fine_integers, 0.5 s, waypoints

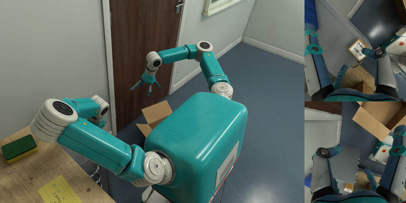R 505 -206 745, 14 11 -98, -87 49 -6, 77, tips 0 -45 123, 96 0 108, 0 45 123, -89 0 114. L 468 199 739, 27 -1 -96, -4 -100 0, 54, tips 0 29 123, 96 0 108, 0 -38 123, -96 0 108. Camera -133 567 1545, 45 -60 -66, -76 -65 7
50515,-20571,74468,-15012,25564,437,7722,0,-4535,12296,9561,0,10845,0,4527,12320,-8931,0,11435,46839,19900,73872,31074,-664,4357,5390,0,2939,12346,9624,0,10827,0,-3791,12316,-9622,0,10830

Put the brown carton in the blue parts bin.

50522,-20564,74467,-15013,25562,436,7821,0,-4515,12289,9567,0,10837,0,4561,12317,-9327,0,11069,46816,19878,71230,31072,-644,4311,7814,0,4539,12346,9687,0,10880,0,-4591,12316,-9685,0,10882
